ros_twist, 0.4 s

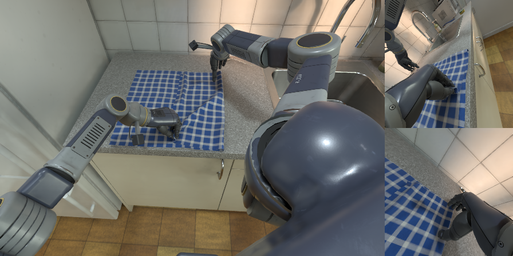R 574 -615 61, 0 -1 -100, 70 -71 0, 70, tips 15 4 125, 21 89 125, 4 90 125, -12 90 122, -27 91 108. L 442 -282 28, -6 -20 -98, 29 94 -21, 0, tips 15 -43 125, 22 -52 126, 3 -51 126, -13 -47 122, -28 -49 109. Camera 89 -53 575, 47 -42 -77, -67 -75 0

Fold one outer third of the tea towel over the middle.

right_twist: {linear: {x: 0.000, y: 0.000, z: 0.000}, angular: {x: 0.00, y: 0.00, z: 0.00}}
right_gripper: {position: 0.070}
right_thumb: {thumb_x: 0.000, thumb_y: 0.000, thumb_z: 0.000}
right_index: {index_x: 0.000, index_y: 0.000, index_z: 0.000}
right_middle: {middle_x: 0.000, middle_y: 0.000, middle_z: 0.000}
right_ring: {ring_x: 0.000, ring_y: 0.000, ring_z: 0.000}
right_little: {little_x: 0.000, little_y: 0.000, little_z: 0.000}
left_twist: {linear: {x: 0.000, y: 0.013, z: 0.002}, angular: {x: -0.20, y: 0.05, z: 0.01}}
left_gripper: {position: 0.000}
left_thumb: {thumb_x: 0.000, thumb_y: 0.000, thumb_z: 0.000}
left_index: {index_x: 0.000, index_y: 0.000, index_z: 0.000}
left_middle: {middle_x: 0.000, middle_y: 0.000, middle_z: 0.000}
left_ring: {ring_x: 0.000, ring_y: 0.000, ring_z: 0.000}
left_little: {little_x: 0.000, little_y: 0.000, little_z: 0.000}
